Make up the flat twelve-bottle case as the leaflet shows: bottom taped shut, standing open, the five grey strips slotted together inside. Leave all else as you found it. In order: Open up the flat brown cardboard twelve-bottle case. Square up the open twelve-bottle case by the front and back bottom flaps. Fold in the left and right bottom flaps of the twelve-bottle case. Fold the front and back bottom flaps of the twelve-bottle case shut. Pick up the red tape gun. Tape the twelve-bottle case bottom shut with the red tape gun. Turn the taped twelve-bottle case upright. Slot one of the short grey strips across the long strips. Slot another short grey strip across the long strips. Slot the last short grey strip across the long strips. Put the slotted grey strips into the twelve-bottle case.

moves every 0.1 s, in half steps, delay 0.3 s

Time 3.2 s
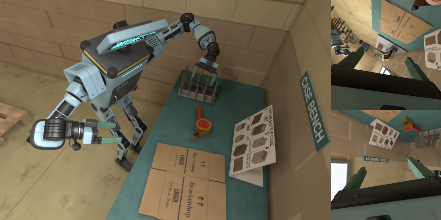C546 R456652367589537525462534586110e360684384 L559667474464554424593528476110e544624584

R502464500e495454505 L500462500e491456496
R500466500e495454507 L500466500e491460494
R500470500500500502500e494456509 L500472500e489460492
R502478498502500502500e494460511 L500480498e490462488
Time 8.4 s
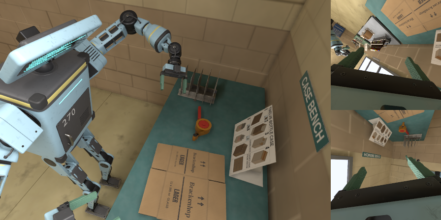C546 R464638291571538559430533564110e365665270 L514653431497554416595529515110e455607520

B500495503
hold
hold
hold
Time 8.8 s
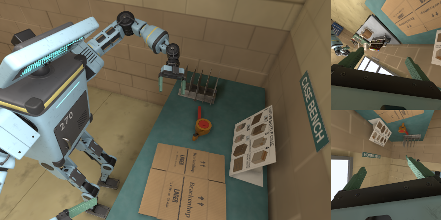C546 R465638287570538560429532563110e366665265 L513653428498554416594529517110e451607516

R520498502514502493470 L507514526507494497460
R543496500530506483500 L514532554514488493460
R564496496547512477500 L518550585518482489460
R579498491561516471500 L519560612523478486500
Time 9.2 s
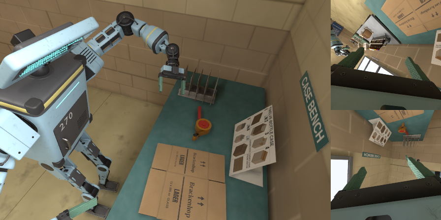C546 R465638288570538560429533562110e366665264 L513653428498554416594529517110e451607516

R585506484567520472500 L514564623525478487500
R584514478568524477500 L504566623525478489460
R581528473567526481500 L495568619523480488461
R579544471568528485500 L487570616520482490500
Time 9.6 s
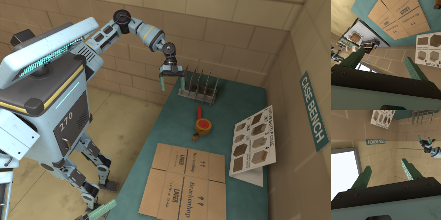C546 R478637286578504562439520576080e375680271 L516663446513564425593518532099e444607523

R579562473569528491500 L476574611520482490500
R577576481568528497500 L467578604518484489500e449510533
R579586501563526502500 L455584591516488491500
R583590525560522508500 L444590579514490493500
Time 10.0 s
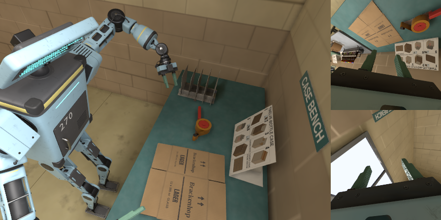C546 R498645280586462533457479588080e389702293 L515680475532575442587502550046e430611536

R581586547551516512500 L434594554510494492500
R575584562544512517500 L425600530506498491500
R572576578537508520500 L419598496500504492500
R566564589529502520500 L420590470496506491500
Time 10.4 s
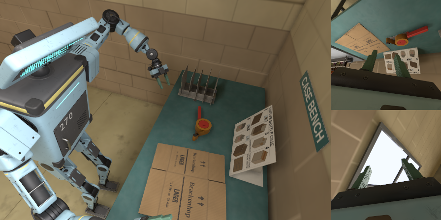C546 R514661281590457502471443577080e396709309 L506697492542578452582491557046e422614541

R550552577519500518500 L437570459493506493500
R533540560511498516500 L456550457491504494500
R528536556509498514500 L464542456491502496500
R524530552508498512500 L467536459491502496500
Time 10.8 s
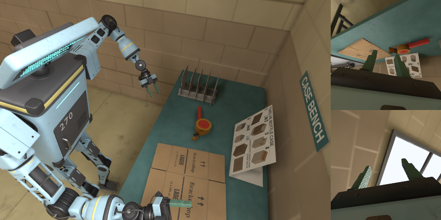C546 R530678298595471487484421559080e403710316 L490718493547574452582485556046e415624546

R520522545506496511500 L474526464492502498500
R514512533502496509500 L481512470492502498500
R511512529501496506500 L483512474494502499500
R510512531501496506500e506494501 L485510473493502496500e493528503
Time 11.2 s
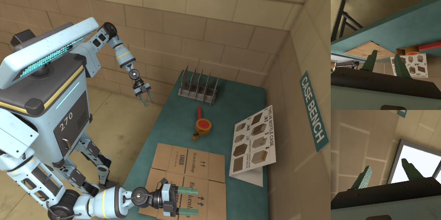C546 R536686311597482485493415552080e406706314 L481728483548569446582485555046e413635548

R510512531501496506500e510490500 L483510472492502498500e494526501
R511510529501498506500e512490500 L485508473492504498500e500522500
R511512529500498508500e512492500 L483512472492504498500e507520497
R513516539500496510500e514492503 L481514464490502498500
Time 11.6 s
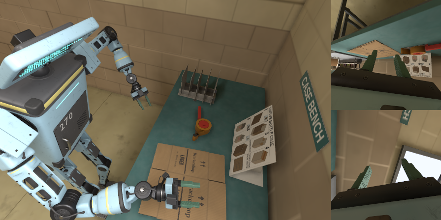C546 R539689318599488488496414551080e409704313 L477731477549566442583486554046e412641548

R518528575501492516500e525484507 L469520429478500500500
R521544610497488524500e538476514 L453528395465500501500
R516556624492484531500e542472516 L446528381456498506500e558578467
R509560622485480534500 L444524381453496511500e558586456
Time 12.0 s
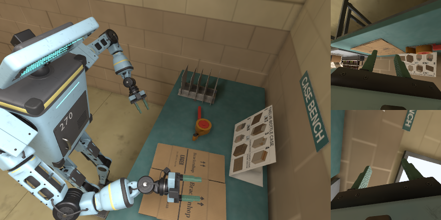C546 R541692325599494490500414551080e412702314 L474733470548561438584488553046e414645548

R497568620479478537500 L446524379445492522500e554598445
R486578611474478538500 L449532388440486533500e541608435
R472592599469476541500 L464542413443480540500
R459600584463476544500 L480550437446474544500
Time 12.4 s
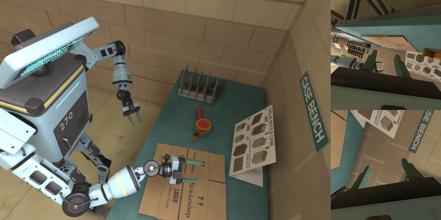C546 R545703350599515501512418557080e420697317 L463739445548541422583509555046e426662541

R445612561456476548500 L480554445448472549500
R436614534451476550500 L475550450448474549500
R431610501448480549500 L470546455448474547500
R429602478448482547500 L464542456446474548500
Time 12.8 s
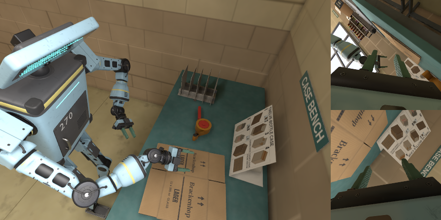C546 R539723372589546509523440577080e428690322 L455748425551519416565554552046e432684526

R441574468458486537500 L457540459446474548500e461570429
R459546469470492527500 L454536464449476543500
R480524480485498515500 L461526472458480535500
R495508495495500505500 L471518482471486525500
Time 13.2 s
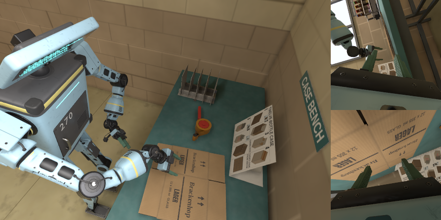C546 R524747374565576497524484596080e432686327 L449759414563506423530590531046e426703511

R500500500 L485510493486492511500
hold
L500500500
hold
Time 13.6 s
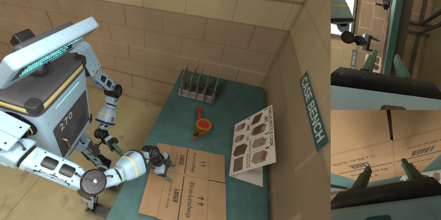C546 R519753369556582488521500598080e433686328 L440765408574499433501600500046e417714499

R500504500
R496522499
R492538498
R494540501
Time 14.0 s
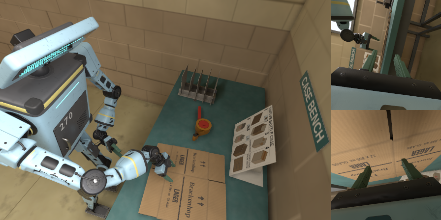C546 R519753369556582488521500598080e433686328 L440765408574500433501600500046e417714499

R500530500
R500516500
hold
hold
